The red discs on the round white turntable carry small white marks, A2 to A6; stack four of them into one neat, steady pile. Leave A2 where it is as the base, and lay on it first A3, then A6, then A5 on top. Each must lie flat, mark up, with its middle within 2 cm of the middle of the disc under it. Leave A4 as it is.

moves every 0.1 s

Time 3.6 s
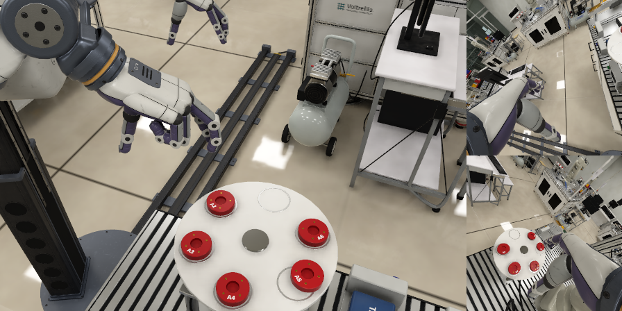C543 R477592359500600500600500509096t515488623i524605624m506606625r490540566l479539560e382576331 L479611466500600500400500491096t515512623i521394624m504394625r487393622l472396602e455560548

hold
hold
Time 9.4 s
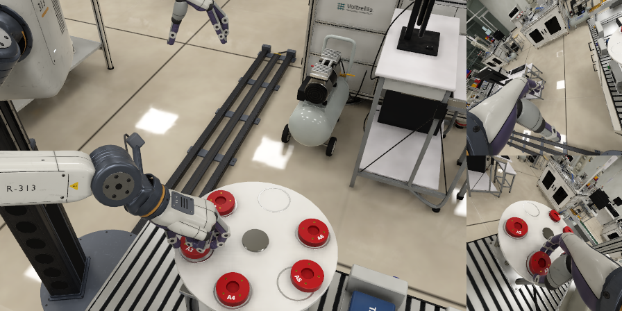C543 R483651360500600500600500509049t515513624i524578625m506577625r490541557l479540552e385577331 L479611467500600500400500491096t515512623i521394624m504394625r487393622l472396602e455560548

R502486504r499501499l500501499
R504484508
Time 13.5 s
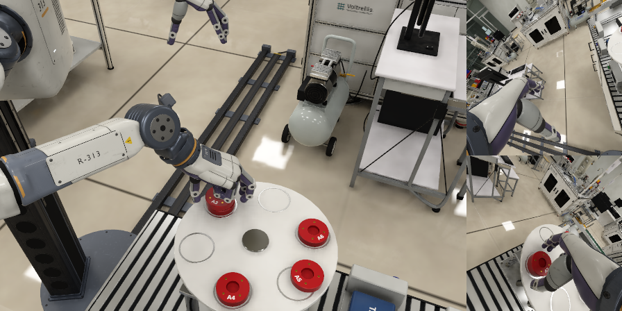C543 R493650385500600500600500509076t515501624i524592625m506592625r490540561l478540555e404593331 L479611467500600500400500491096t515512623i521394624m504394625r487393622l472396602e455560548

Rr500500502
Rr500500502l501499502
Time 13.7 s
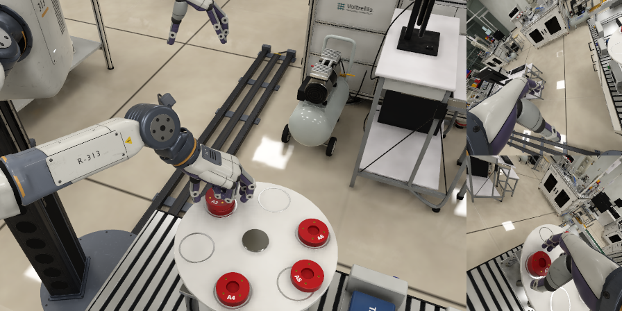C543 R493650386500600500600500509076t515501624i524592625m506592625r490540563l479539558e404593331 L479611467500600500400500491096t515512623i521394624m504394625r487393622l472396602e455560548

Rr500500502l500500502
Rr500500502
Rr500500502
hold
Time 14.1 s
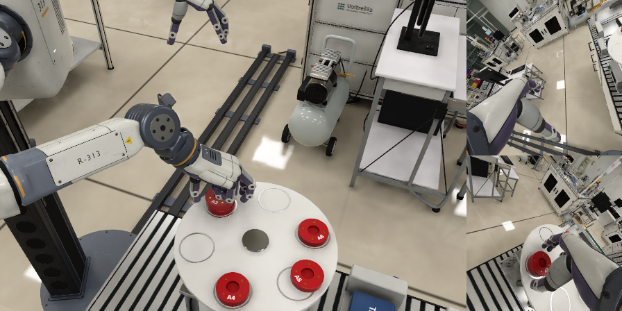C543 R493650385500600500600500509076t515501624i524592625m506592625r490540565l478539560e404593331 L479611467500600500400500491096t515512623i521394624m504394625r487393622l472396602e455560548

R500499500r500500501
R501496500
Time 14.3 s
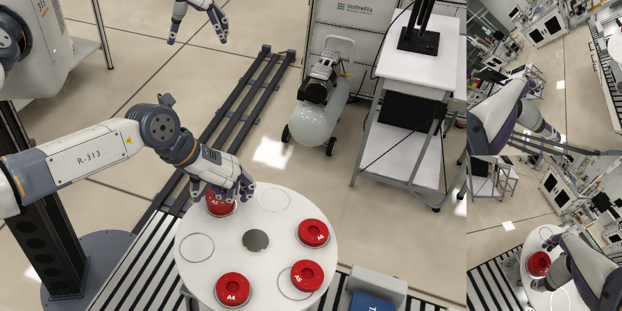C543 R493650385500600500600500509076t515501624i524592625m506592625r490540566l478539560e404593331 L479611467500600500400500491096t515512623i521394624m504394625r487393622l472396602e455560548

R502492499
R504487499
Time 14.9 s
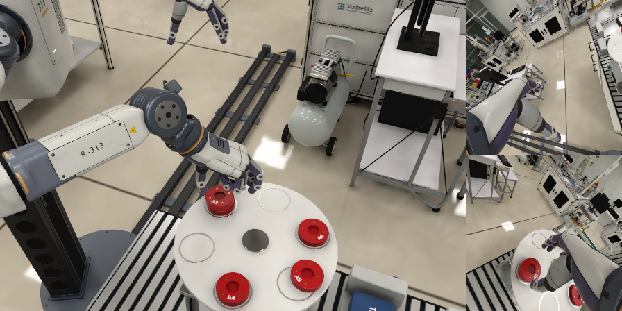C543 R497641384500600500600500509076t515501624i524592625m506592625r490540566l478539560e406594331 L479611467500600500400500491096t515512623i521394624m504394625r487393622l472396602e455560548

R520486491
R523488490
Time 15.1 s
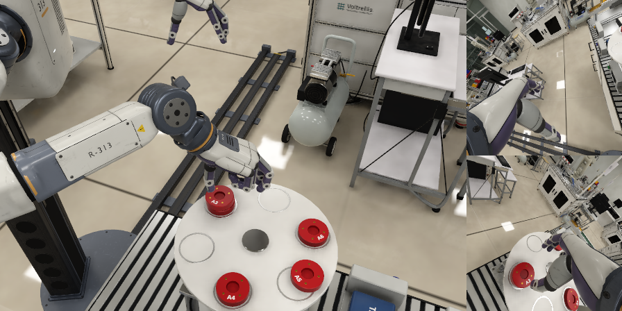C543 R502639382500600500600500509076t515501624i524592625m506592625r490540566l478539560e408596332 L479611467500600500400500491096t515512623i521394624m504394625r487393622l472396602e455560548

R525489489
R527491488e520506506
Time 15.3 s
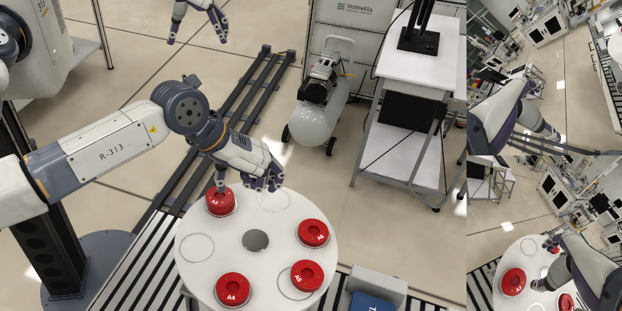C543 R507637380500600500600500509076t515501624i524592625m506592625r490540566l478539560e412598333 L479611467500600500400500491096t515512623i521394624m504394625r487393622l472396602e455560548

R528493488e521505507
R529497487e521509508
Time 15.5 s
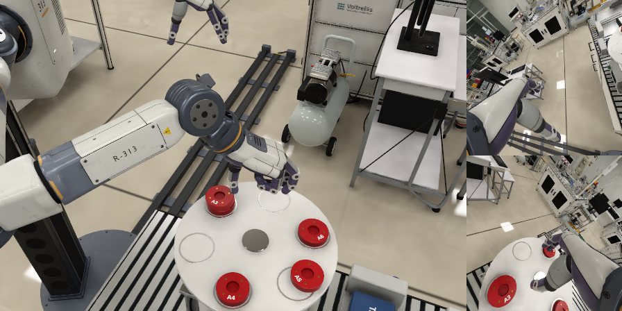C543 R513635377500600500600500509076t515501624i524592625m506592625r490540566l478539560e416599334 L479611467500600500400500491096t515512623i521394624m504394625r487393622l472396602e455560548

R529501487e519511508
R529504487
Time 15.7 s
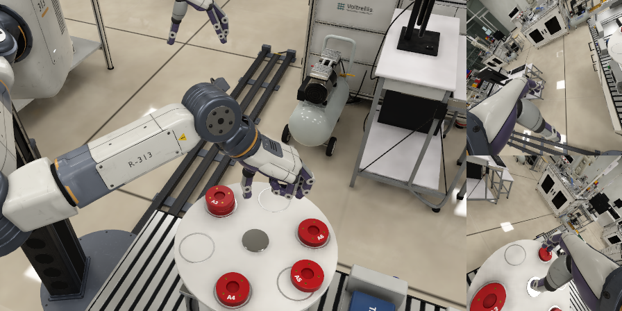C543 R519636375500600500600500509076t515501624i524592625m506592625r490540566l478539560e420601336 L479610467500600500400500490096t515512623i521394624m504394625r487393622l472396602e455560548

R528505488
R527509490
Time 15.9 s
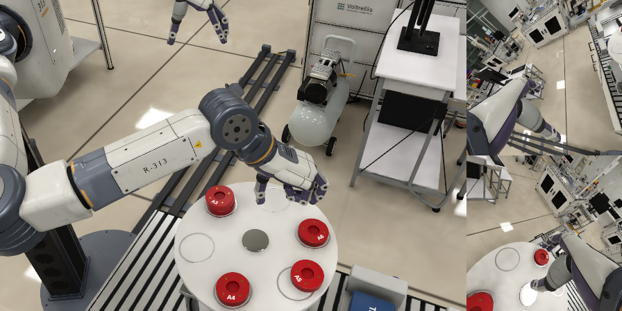C543 R524637372499600500600501509076t515501624i524592625m506592625r490540566l478539560e424603338 L479611467500600500400500491096t515512623i521394624m504394625r487393622l472396602e455560548

R525512490
R522515491
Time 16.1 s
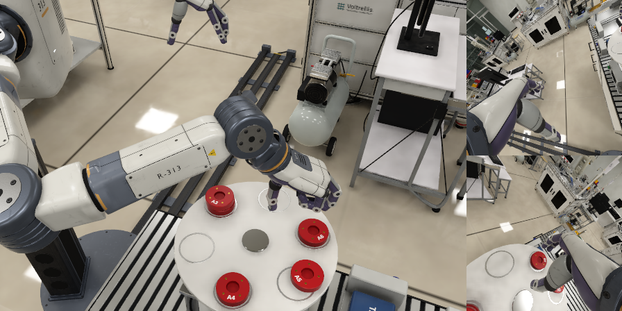C543 R529640370500600500600500509076t515501624i524592625m506592625r490540566l478539560e428605340 L479611467500600500400500491096t515512623i521394624m504394625r487393622l472396602e455560548

R519518491
R515520493
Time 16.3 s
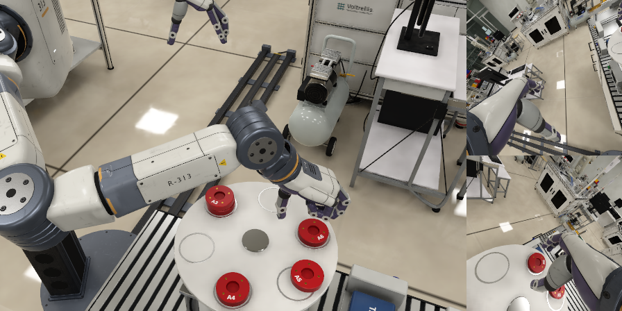C543 R533643369500600500600500509076t515502624i524592625m506592625r490540566l478539560e431607342 L479611467500600500400500491096t515512623i521394624m504394625r487393622l472396602e455560548

R511521495
R507519496
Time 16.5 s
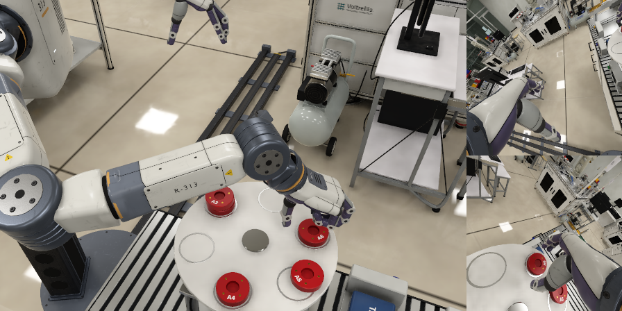C543 R535648368500600500600500509076t515502624i524592625m506592625r490540566l478539560e432608343 L479611467500600500400500491096t515512623i521394624m504394625r487393622l472396602e455560548

R505517498
R503514499
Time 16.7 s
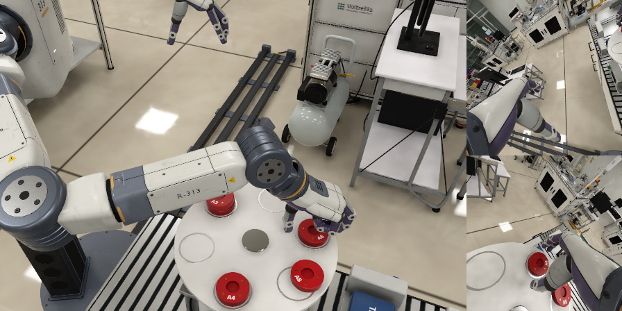C543 R536651368500600500600500509076t515502624i524592625m506592625r490540566l478539560e432610344 L479611467500600500400500491096t515512623i521394624m504394625r487393622l472396602e455560548

R501511500
R500507500
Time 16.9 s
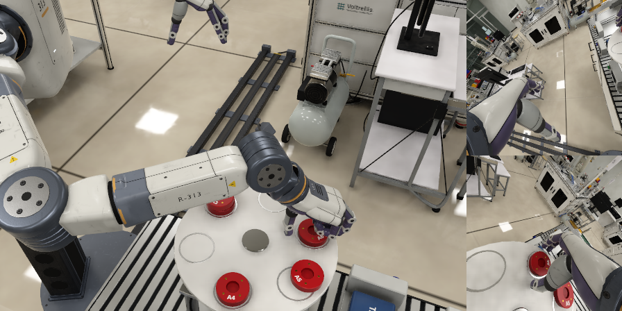C543 R536653367500600500600500509076t515501624i524592625m506592625r490540566l478539560e433610344 L479611467500600500400500491096t515512623i521394624m504394625r487393622l472396602e455560548

hold
hold
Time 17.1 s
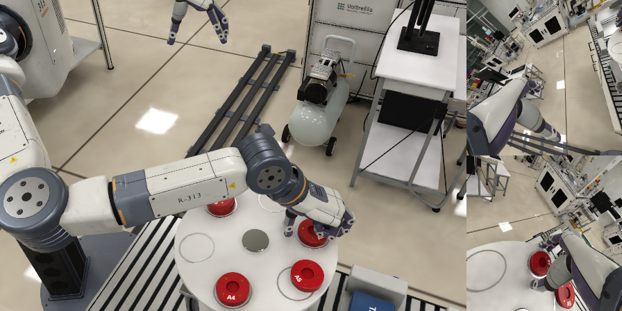C543 R536653368500600500600500509076t515501624i524592625m506592625r490540566l478539560e433611344 L479611467500600500400500491096t515512623i521394624m504394625r487393622l472396602e455560548

hold
Rt500505500i500495500m500495500
hold
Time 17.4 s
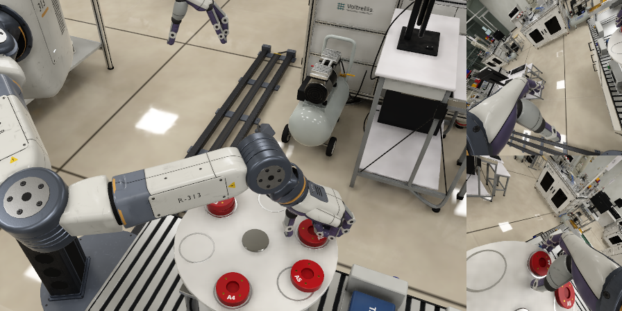C543 R536653368500600500600500509071t515504624i524589625m506590625r490540566l478539560e432611344 L479611467500600500400500491096t515512623i521394624m504394625r487393622l472396602e455560548

Rt500505500m500495500
Rt500505500i500495500m500495500
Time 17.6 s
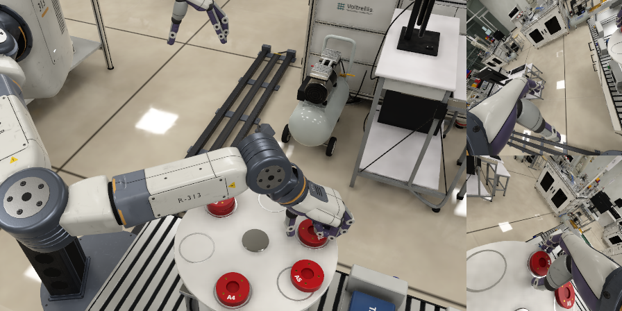C543 R536653368500600500600500509066t515506624i524587625m506587625r490540566l478539560e432611344 L479611467500600500400500491096t515512623i521394624m504394625r487393622l472396602e455560548

Rt500505500i500495500m500495500
Rt500505500i500495500m500495500
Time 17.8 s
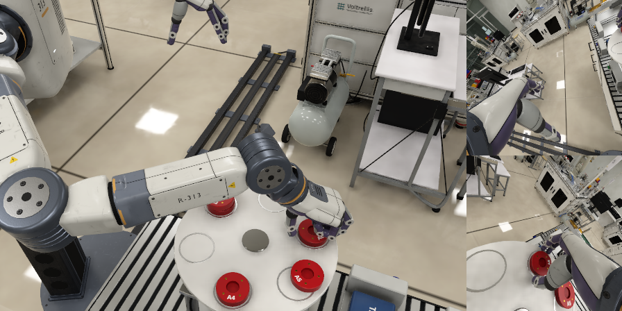C543 R536653368500600500600500509059t515510624i524583625m506584625r490540566l478539560e432611344 L479611467500600500400500491096t515512623i521394624m504394625r487393622l472396602e455560548

Rt500505500i500495500m501495500
Rt500504500i500495500m501495500
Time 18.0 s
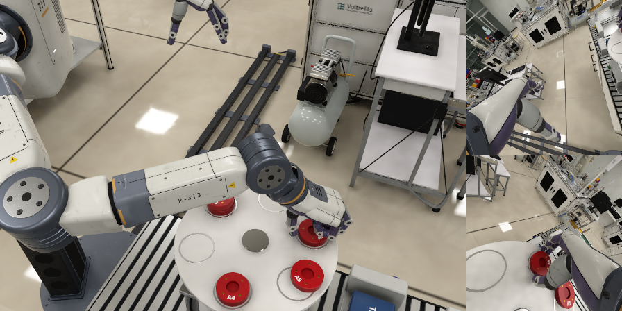C543 R536653368500600500600500509054t515512624i524581625m506581626r490540566l478539560e432611344 L479611467500600500400500491096t515512623i521394624m504394625r487393622l472396602e455560548

Rt500504500i500495500m500495500
Rt500499500i500495500m500499500
Rt500503500i499499500m500499500
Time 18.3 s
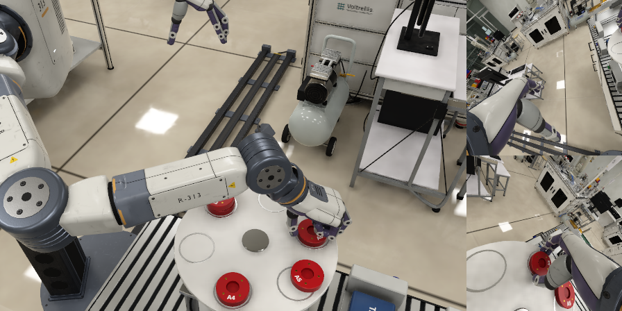C543 R536653368500600500600500509052t515511624i524578626m506579626r490540566l478539560e432611344 L479611467500600500400500491096t515512623i521394624m504394625r487393622l472396602e455560548

Rt500509500i499497500m500496499r500501499l500500498
Rt501516498i499495499m500493498r500500497l501500497
Ri500494499
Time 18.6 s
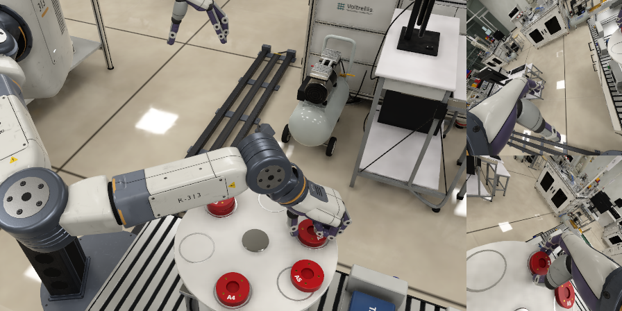C543 R536653368500600500600500509050t515513625i524578626m506579625r490540565l478539558e432611344 L479611467500600500400500491096t515512623i521394624m504394625r487393622l472396602e455560548

Rt501516498i500492499m500491498r500500497l501501497
Rr500500497
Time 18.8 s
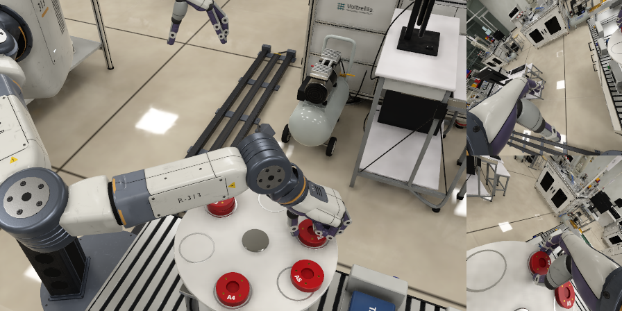C543 R536653367500600500600500509049t515514624i524578625m507579625r490540562l479540556e432611344 L479611467500600500400500491096t515512623i521394624m504394625r487393622l472396602e455560548

Ri499492499l500500498
Rr500500497l500500498
hold
R500499500r500501497l500501498
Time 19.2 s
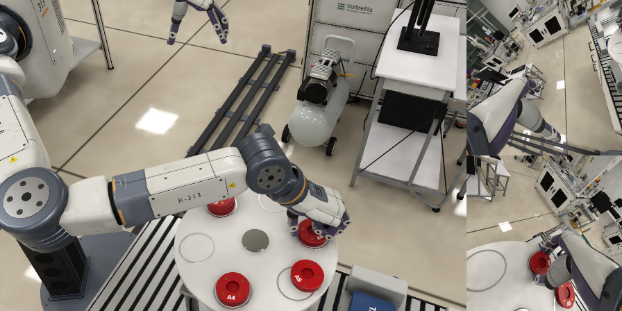C543 R536653368500600500600500509049t515514624i524578625m507578625r490540559l479540554e432611344 L479611467500600500400500491096t515512623i521394624m504394625r487393622l472396602e455560548

R500495500
R499490500
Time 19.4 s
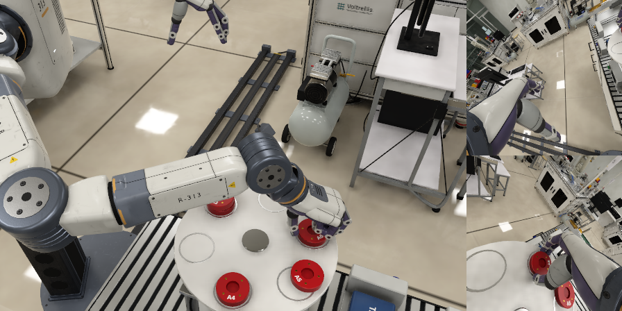C543 R536653368500600500600500509049t515514624i524578625m507578625r490541558l478541553e433610344 L479611467500600500400500491096t515512623i521394624m504394625r487393622l472396602e455560548

R498486501r500501498l500501498
R495484502
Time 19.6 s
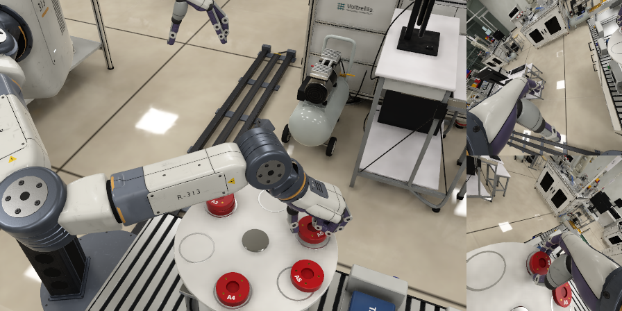C543 R536650368500600500600500509049t515514624i524578625m507578625r490541557l478541552e432610344 L479611467500600500400500491096t515512623i521394624m504394625r487393622l472396602e455560548

R492483503
R488482505r499502499
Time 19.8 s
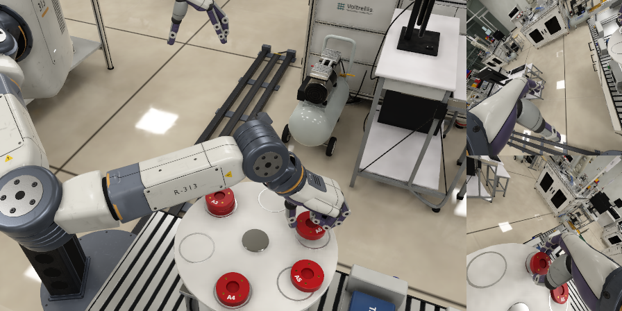C543 R534647368500600500600500509049t515514624i524577625m507578625r490542556l478542551e431609343 L479611467500600500400500491096t515512623i521394624m504394625r487393622l472396602e455560548

R485483507
R482484508
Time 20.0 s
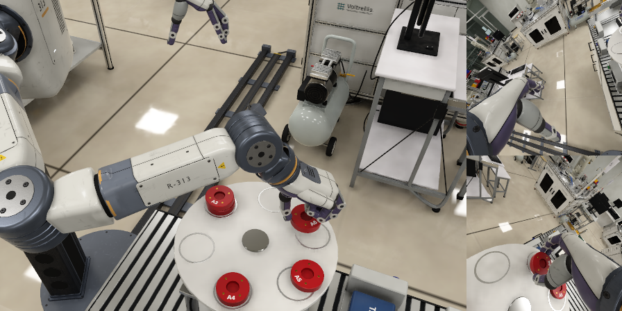C543 R531643369500600500600500509049t515514624i524577625m507578625r490543556l478542551e429607341 L479611467500600500400500491096t515512623i521394624m504394625r487393622l472396602e455560548

R478486510
R475488511
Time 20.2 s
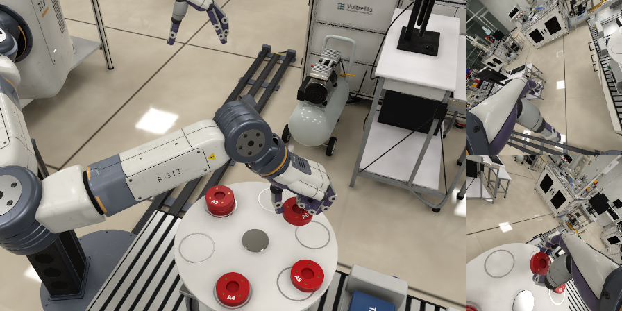C543 R527640371500600500600500509049t515514624i524577625m507578625r490543556l478542551e427606340 L479611467500600500400500491096t515512623i521394624m504394625r487393622l472396602e455560548

R474490511
R473491512
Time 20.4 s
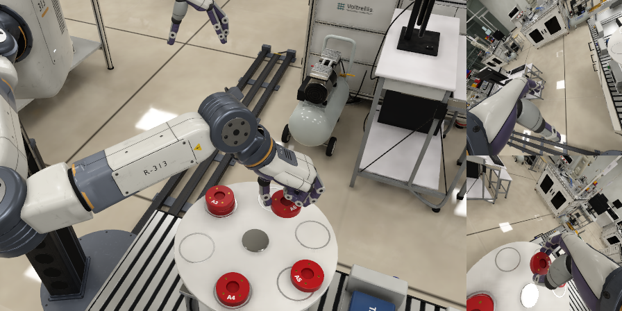C543 R522638374501600500600500509049t515514624i524577625m507578625r490543556l478542551e423604338 L479611467500600500400500491096t515512623i521394624m504394625r487393622l472396602e455560548

R472494512
R471496512
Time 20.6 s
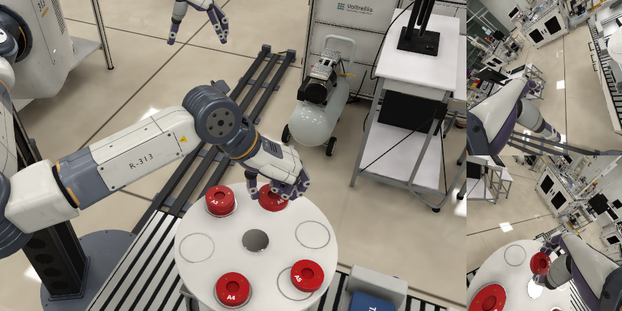C543 R516637376500600500600500509049t515514624i524577625m507578625r490543556l478542551e419602336 L479611467500600500400500491096t515512623i521394624m504394625r487393622l472396602e455560548

R472498512
R472499512
